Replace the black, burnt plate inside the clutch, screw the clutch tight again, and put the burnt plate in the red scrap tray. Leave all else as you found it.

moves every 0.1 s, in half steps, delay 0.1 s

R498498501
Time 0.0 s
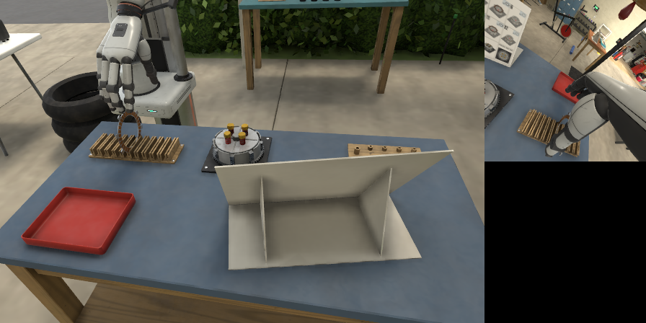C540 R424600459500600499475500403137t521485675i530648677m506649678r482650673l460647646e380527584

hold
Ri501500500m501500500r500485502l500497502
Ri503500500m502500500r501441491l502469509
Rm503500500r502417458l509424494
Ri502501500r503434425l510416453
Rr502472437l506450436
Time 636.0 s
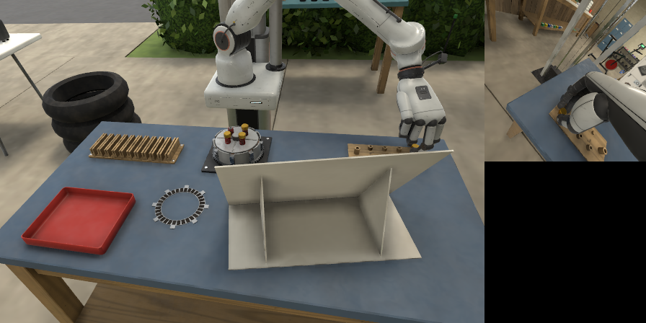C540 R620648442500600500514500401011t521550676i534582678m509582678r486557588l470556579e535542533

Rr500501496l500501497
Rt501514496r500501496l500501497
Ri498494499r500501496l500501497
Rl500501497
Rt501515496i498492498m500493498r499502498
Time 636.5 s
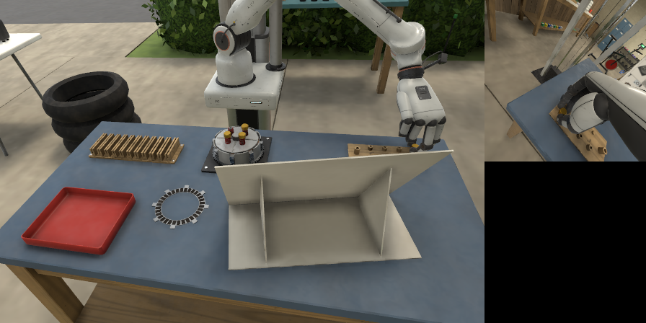C540 R620648442500600500514500401011t522550676i534583678m508582677r486558582l470558574e535542533

R498492499t501516495m500493497l500501499
R498486499r499502499
R498480501t501517495i499491497r500502499
R498478501t501518495m500493497
R499470502
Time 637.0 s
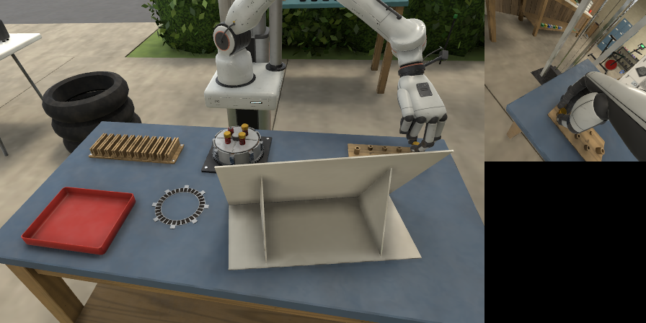C540 R620645442500600500514500401010t522551677i534582678m508581678r486561580l469559572e534541533

R496460501500496500500
R480450504500486500500
R456448506500476500500
R429458507500468500500
R407472509502464501500
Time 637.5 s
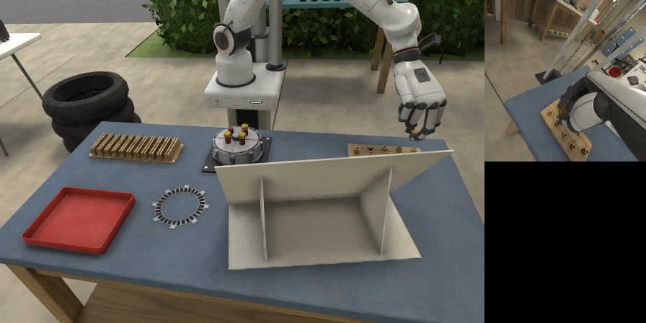C540 R614634442500600499527499404010t522551677i534583678m509582678r486561580l469559572e528535536

R403484510502466499500
R409488510502468499500
R416488508502470501500
R422488508502472501500
R427490507502474499500
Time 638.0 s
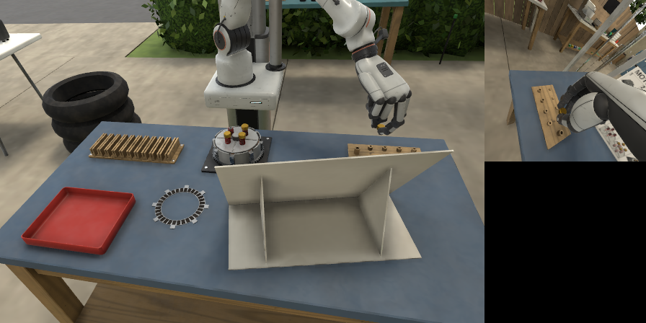C540 R590630445500600499555499417010t522551677i534582678m509582678r486561580l469559572e509524543

R429492507504474499500
R429490507502474501500
R429490507502474501500
R424490508502472499500
R415490510502470499500
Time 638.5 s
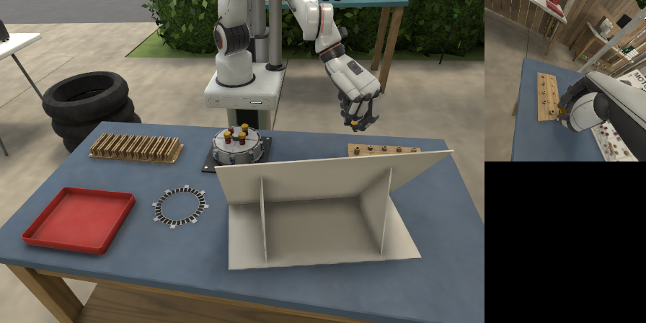C540 R571628447500600499574500433010t522551677i534582678m509582678r486561580l469559572e499520548

R411488510502468501500
R405486511504464501500
R398486511504462499500
R395486510504462499500
R392488511504460501500
